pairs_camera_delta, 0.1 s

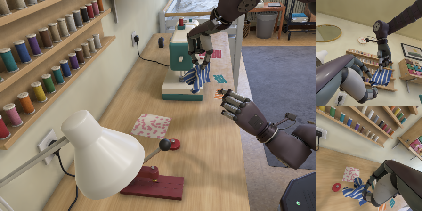R 131 -132 812, 5 81 58, -72 -37 58, 0, tips 15 27 140, 17 41 141, 7 38 65, -9 37 57, -23 35 52. L 206 -27 791, -57 -42 70, 49 51 71, 16, tips 15 -19 140, 15 -65 141, 6 -35 80, -9 -32 70, -22 -32 62. Camera 674, -8 -83 -55

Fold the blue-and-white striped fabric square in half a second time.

R: position x=+0 y=+0 z=+0 thumb thumb_x=+2 thumb_y=+11 thumb_z=-3 index index_x=+1 index_y=-9 index_z=-5 middle middle_x=+0 middle_y=+0 middle_z=+0 ring ring_x=+0 ring_y=+0 ring_z=+0 little little_x=+0 little_y=-1 little_z=+0 | L: position x=+1 y=-16 z=+22 rotation rx=+8.2 ry=-13.1 rz=-0.5 grip=-1 thumb thumb_x=+0 thumb_y=+0 thumb_z=+0 index index_x=+0 index_y=+0 index_z=+0 middle middle_x=+0 middle_y=+0 middle_z=+0 ring ring_x=+0 ring_y=+0 ring_z=+0 little little_x=+0 little_y=+0 little_z=+0
